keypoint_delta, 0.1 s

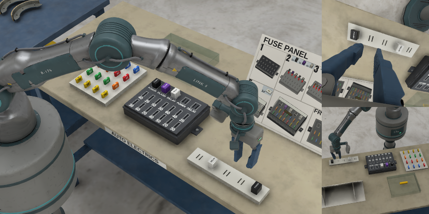R 151 1115 901, -1 100 0, -75 -1 66, 32. Base. Camera 1221, -6 70 71, 100 8 0

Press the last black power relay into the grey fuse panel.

R523512459502499500502500500
